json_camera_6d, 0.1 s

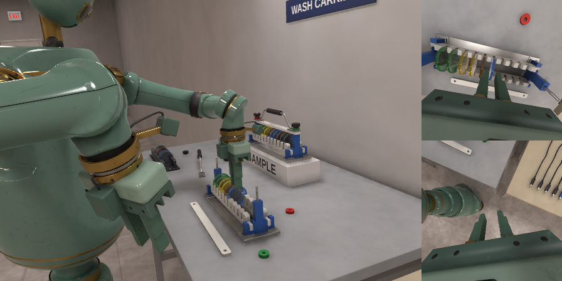R -82 134 445, 24 85 47, 83 7 -56, 26. L 71 114 895, 8 97 25, 34 20 -92, 14. Base. Camera 434, -8 -97 -24
{"right": {"position": [-0.082, 0.134, 0.445], "rotation": [0.506, -0.526, 0.684, 0.828, 0.075, -0.555], "gripper": 0.026}, "left": {"position": [0.071, 0.114, 0.895], "rotation": [0.938, -0.159, 0.307, 0.336, 0.204, -0.919], "gripper": 0.014}, "base": [0.000, 0.000, 0.000]}

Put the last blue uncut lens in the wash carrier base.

{"right": {"position": [-0.083, 0.134, 0.445], "rotation": [0.506, -0.526, 0.684, 0.828, 0.075, -0.555], "gripper": 0.026}, "left": {"position": [0.061, 0.074, 0.897], "rotation": [0.938, -0.158, 0.308, 0.336, 0.206, -0.919], "gripper": 0.014}, "base": [0.000, 0.000, 0.000]}
